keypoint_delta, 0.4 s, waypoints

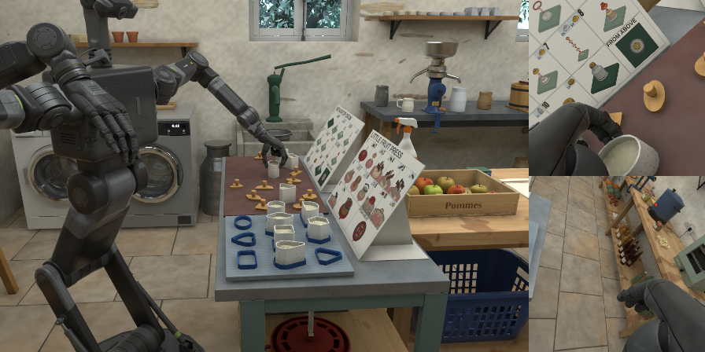R -298 224 826, 0 100 0, 89 0 -45, 96, tips 15 -12 123, 21 106 124, 4 106 125, -13 107 122, -28 104 102. L 40 531 1737, 1 100 0, -100 1 2, 40, tips 15 -18 124, 24 -73 125, 6 -73 125, -10 -40 62, -21 -40 56. Base. Camera 587, 0 32 95, 100 0 0

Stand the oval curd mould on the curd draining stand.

R501500500499500500499500500 L501490500514500501484500501t502481496i499510498m499509497r500500496l500500497 B500500500
